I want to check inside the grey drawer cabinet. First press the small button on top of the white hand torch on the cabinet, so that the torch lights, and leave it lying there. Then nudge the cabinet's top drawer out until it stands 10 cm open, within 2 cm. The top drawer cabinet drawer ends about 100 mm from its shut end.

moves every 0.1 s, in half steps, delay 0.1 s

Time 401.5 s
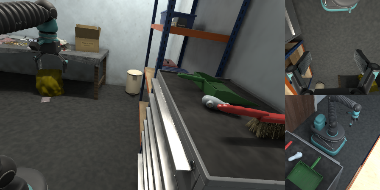C526 R406561411500600500400500496096e384532321

hold
R500494500
R500482500e500482500
R500466500e500464500
R500452500e501456502
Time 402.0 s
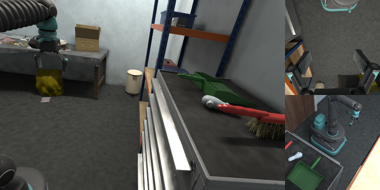C526 R406558411500600500400500496096e384531321

R500448500e502458504
R500454500e501458502
R500458500e500458500
R500464500e499458498
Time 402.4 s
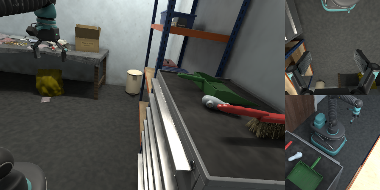C526 R406548411500600500400500496096e384521322

R500476500e500462496
hold
hold
hold
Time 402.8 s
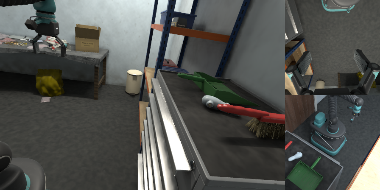C526 R406544411500600500400500496096e384514321

hold
hold
R514498497499500498497
R532498492500500496489
R553496485501500493500
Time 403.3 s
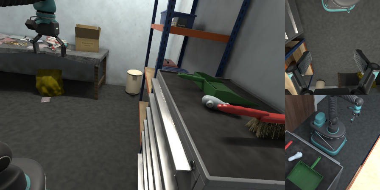C526 R407544410501600500400501496096e384514321

R571494479501500490479
R587494475500500488500
R597494472501500486488
R603494471500500484500
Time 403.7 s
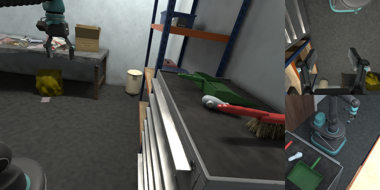C526 R421543406506600500400506496075e382514322

R604492470500498484488
R604492470500498484500
R604492470500500484488
R603494471500500484500
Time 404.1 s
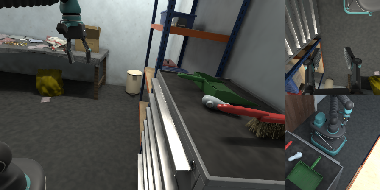C526 R444541400516599502401517495056e380514325

R603494471500500484487
R603492471500500484500
R604492473500500484488
R605492472499500482500
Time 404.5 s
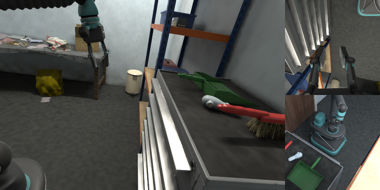C526 R466540394526596502404526495035e382514331

R604494470499500482488
R603494471500500484500
R603492471500500484491
R605492472500500484500
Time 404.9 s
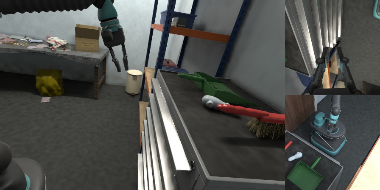C526 R488538388537593503407537495016e389513337

R604494470500498484497
R603496471499498487500
R603494471499500487495
R605496472501500486500
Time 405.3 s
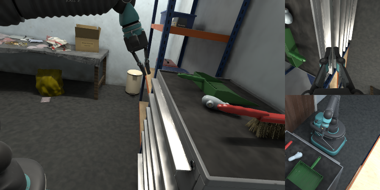C526 R510537381545589503411545494003e400514341

R604496473501500486500
R604496473499500487500
R604498473499500487500
R603498471501500486500
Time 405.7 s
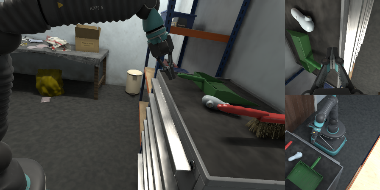C526 R532536375553585504415553494000e414517345

R604498473502500487500
R605498472500500488500
R604498473499500487500
R599500473499500487500
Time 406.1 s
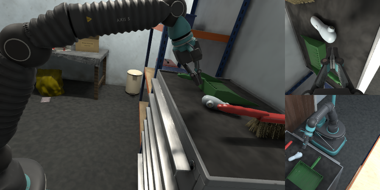C526 R555536369559580504420560495000e432524346

R596506475500500488500
R584516479501500490500
R567522481
R544522489500500496500
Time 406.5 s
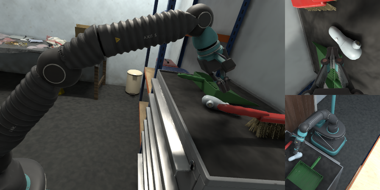C526 R574537363565576505424565495000e450535346

R525522495
R510510497501500497500
hold
hold
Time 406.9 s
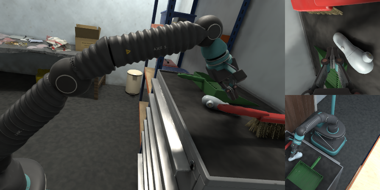C526 R581542362566575505426567495000e456539346

hold
R498500501
R498504501
R496508500
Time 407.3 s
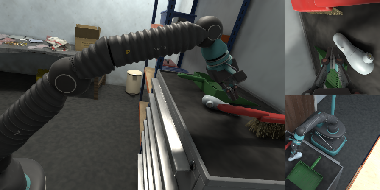C526 R581542361567574505426567495000e455539346

R496512500
R496508500
R496508500
R496510500
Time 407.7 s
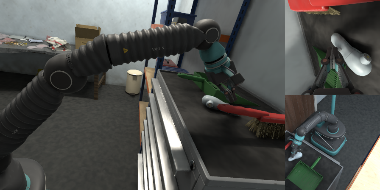C526 R580544362567574505426567495000e453537346

R498510501
R500510500
R499508498
R499508498
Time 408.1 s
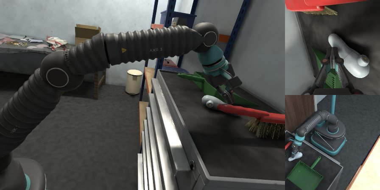C526 R580546362567574505426567495000e451535345

R500510500
R500500500500500500500
hold
hold
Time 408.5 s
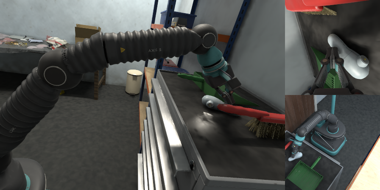C526 R580546362567574505426568495000e450535345

hold
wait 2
R498488501498500501500
R498474501
R496464500
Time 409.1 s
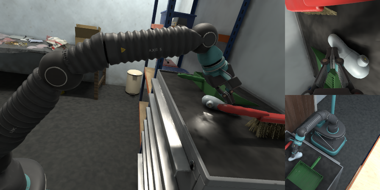C526 R580545361567574505426567495000e451535345

R493464499
R496478500
hold
hold
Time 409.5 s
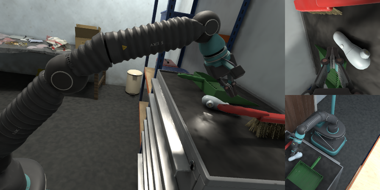C526 R579539361567574505426567494000e454537346

hold
R487498505501500497514
R470498512500500496510
R450494521501500493500
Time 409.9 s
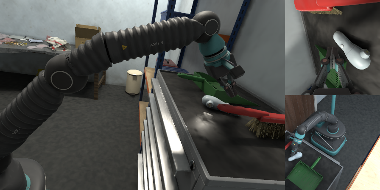C526 R578539362567574505426567494000e452536346

R436498528500500491518
R418496534500500488500
R407496538502500487516
R402496538502502487500
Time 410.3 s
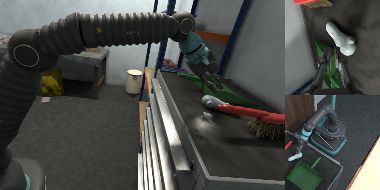C526 R565538368572569505431572495010e431523345

R403498539500502488525
R406498540500500488500
R406498540500500488510
R405498539499500487500
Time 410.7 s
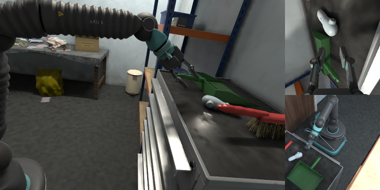C526 R544538376579561505439579496035e407515343

R406502540501500486509
R407512542501500486500
R413526541501502486505
R429548537502502483500
